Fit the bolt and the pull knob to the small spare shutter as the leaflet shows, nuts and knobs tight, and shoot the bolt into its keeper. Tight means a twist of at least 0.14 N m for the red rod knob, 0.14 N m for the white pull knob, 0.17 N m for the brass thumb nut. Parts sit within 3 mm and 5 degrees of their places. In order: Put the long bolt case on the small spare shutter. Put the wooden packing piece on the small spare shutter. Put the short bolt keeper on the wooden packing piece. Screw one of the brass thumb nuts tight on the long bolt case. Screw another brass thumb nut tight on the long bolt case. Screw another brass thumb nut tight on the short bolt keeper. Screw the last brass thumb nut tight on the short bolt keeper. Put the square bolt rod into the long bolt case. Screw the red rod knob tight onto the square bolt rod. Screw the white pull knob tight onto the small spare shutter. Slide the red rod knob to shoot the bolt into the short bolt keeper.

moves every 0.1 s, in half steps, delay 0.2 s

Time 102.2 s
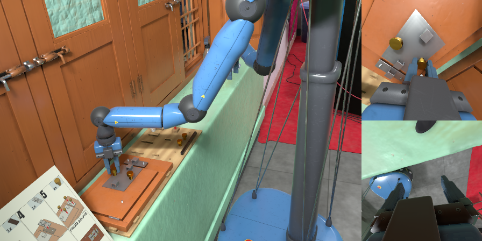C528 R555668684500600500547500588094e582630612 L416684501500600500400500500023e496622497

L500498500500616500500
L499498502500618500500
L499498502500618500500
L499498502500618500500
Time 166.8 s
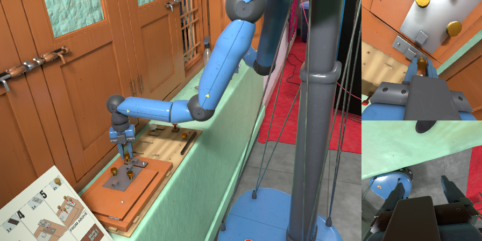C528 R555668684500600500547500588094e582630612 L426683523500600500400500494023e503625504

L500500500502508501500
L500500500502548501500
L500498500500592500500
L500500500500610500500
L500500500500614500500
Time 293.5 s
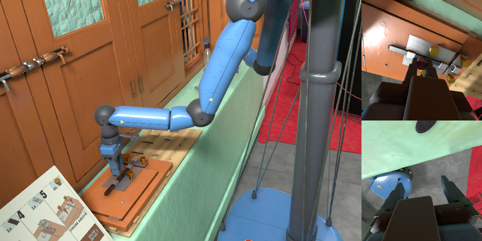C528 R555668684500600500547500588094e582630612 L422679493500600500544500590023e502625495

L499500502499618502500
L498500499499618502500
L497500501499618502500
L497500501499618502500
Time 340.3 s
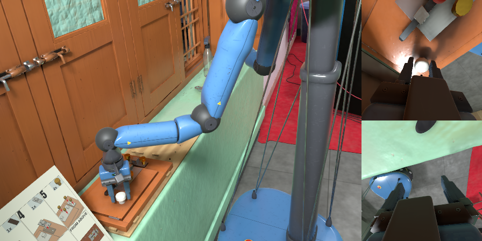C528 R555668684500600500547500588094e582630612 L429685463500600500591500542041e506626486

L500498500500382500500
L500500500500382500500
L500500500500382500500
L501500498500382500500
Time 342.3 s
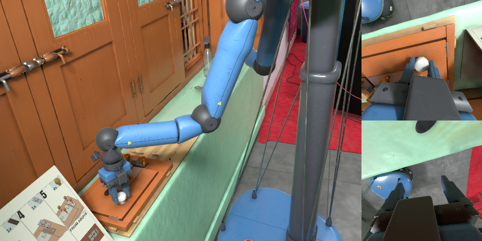C528 R555668684500600500547500588094e582630612 L429685463500600500427500432034e506626486

L500500500500596500500
L500500500500614500500
L500500500500616500500
L500500500500618500500
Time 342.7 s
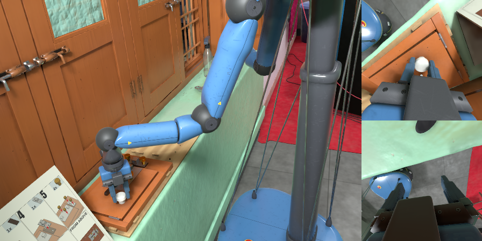C528 R555668684500600500547500588094e582630612 L429685463500600500401500485034e506626486

L500500500500620500500
L500500500500618500500
L500500500500618500500
L498500499500618500500
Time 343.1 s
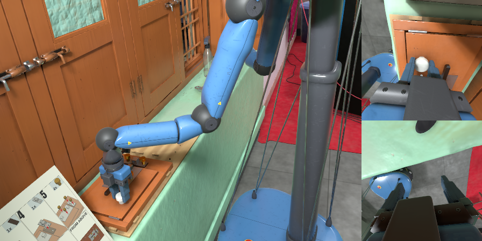C528 R555668684500600500547500588094e582630612 L429685463500600500427500568034e506626485

L498500499500618500500
L498500499500618500500
L497500501499618502500
L497502501499618502500
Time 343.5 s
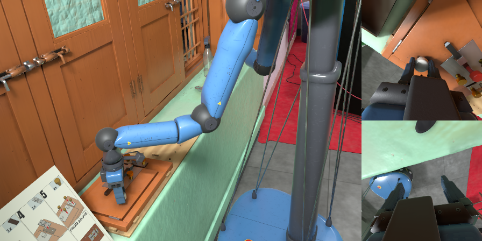C528 R555668684500600500547500588094e582630612 L429685463500600500508500600034e505626485

L499502502500618500500
L499502502500618500500
L499502502500618500500
L499502502500618500500
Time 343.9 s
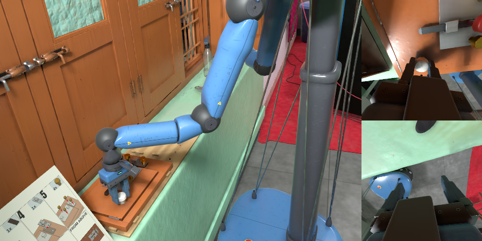C528 R555668684500600500547500588094e582630612 L429685463500600500583500556034e505626485

L499502502500618500500
L499502502500618500500
L499502502502618501500
L499502502502620501500
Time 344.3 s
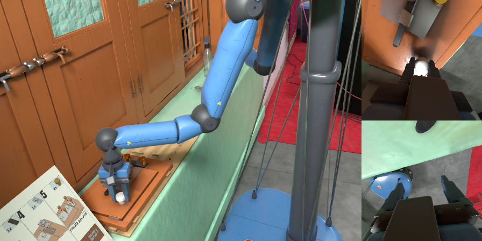C528 R555668684500600500547500588094e582630612 L429685463500600500596500470034e505626485

L500502500500610500500
L500502500500568500500
L502502501502524501500
hold
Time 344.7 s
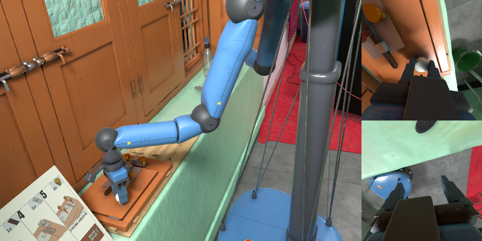C528 R555668684500600500547500588094e582630612 L429685463500600500550500414034e505626485

L501502503500500500500
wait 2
L500502500500500500514
L500502500500500500507
hold
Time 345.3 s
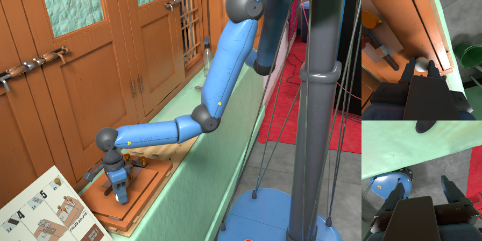C528 R555668684500600500547500588094e582630612 L429685463500600500549500413034e506626486

hold
hold
hold
L502498501500492500500
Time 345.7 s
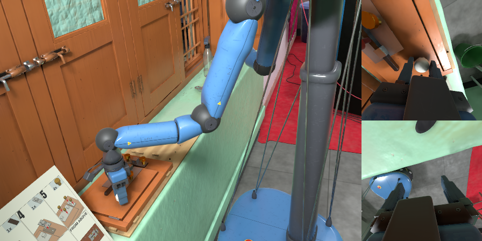C528 R555668684500600500547500588094e582630612 L429685463500600500549500413041e506626486

L502498501500450500500
L500500500500404500500
L500500500500386500500
L500498500500384500500
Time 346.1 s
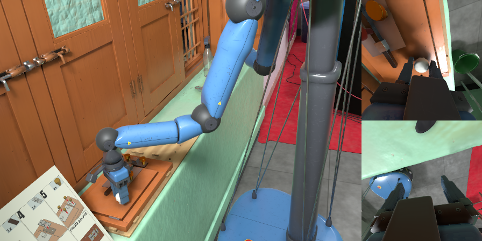C528 R555668684500600500547500588094e582630612 L429685463500600500577500437041e506626486

L500498500500382500500
L500500500500382500500
L500500500500382500500
L498500499500382500500
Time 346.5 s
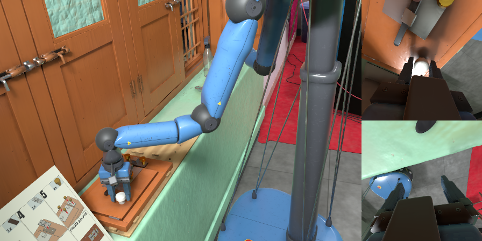C528 R555668684500600500547500588094e582630612 L429685463500600500598500521041e506626486

L500500500500382500500
L501500498500382500500
L503500499500382500500
L502498501500382500500
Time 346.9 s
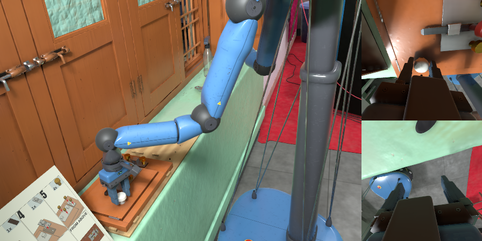C528 R555668684500600500547500588094e582630612 L429685463500600500545500590041e506626485

L500498500500382500500
L500500500500382500500
L500500500500382500500
L500500500500382500500
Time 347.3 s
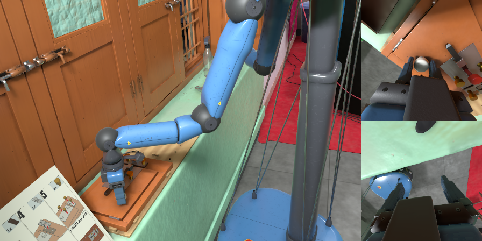C528 R555668684500600500547500588094e582630612 L429685463500600500457500590041e506626486

L500500500500382500500
L500500500500382500500
L500498500500382500500
L500498500500382500500
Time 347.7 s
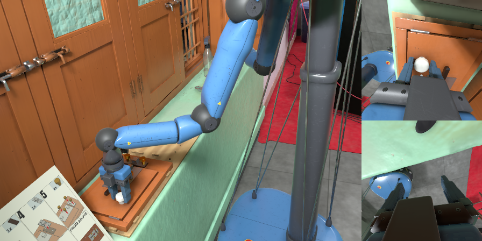C528 R555668684500600500547500588094e582630612 L429685463500600500403500523041e506626485

L501500498499382502500
L501500498499382502500
L500500500500382500500
L500500500500384500500
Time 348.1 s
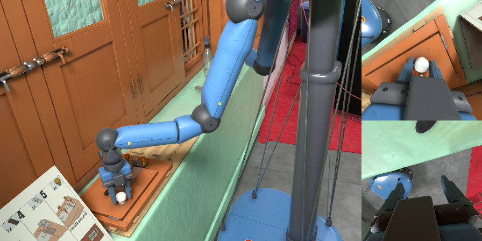C528 R555668684500600500547500588094e582630612 L429685463500600500422500438041e506626486

L500500500500384500500
L500500500500390500460
L500500500500430500500
hold
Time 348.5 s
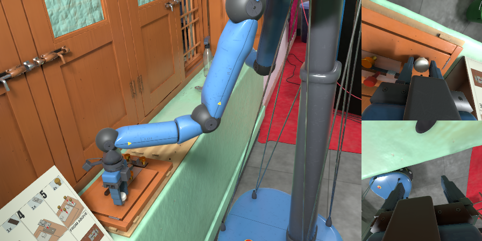C528 R555668684500600500547500588094e582630612 L429685463500600500497500400041e506626485

L500498500
hold
hold
hold
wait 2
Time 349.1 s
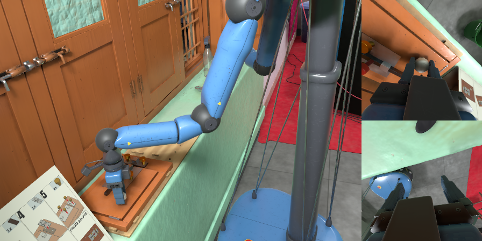C528 R555668684500600500547500588094e582630612 L429685463500600500507500400034e506626485

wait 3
L500496500500550500500
L500496500500600500500
L500496500500616500500
L500496500500616500500
L500496500500618500500
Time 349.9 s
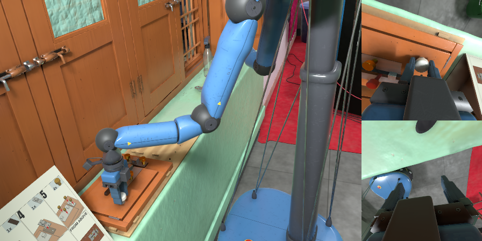C528 R555668684500600500547500588094e582630612 L429685463500600500450500413034e506626486

L500496500500618500500
L500496500500618500500
L500496500500618500500
L498496499500618500500
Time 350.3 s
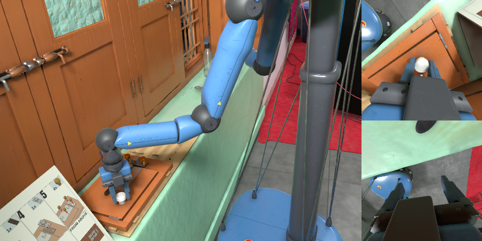C528 R555668684500600500547500588094e582630612 L429685463500600500401500485034e506626486

L498496499500618500500
L498496499500618500500
L498496499500618500500
L500496500500618500500
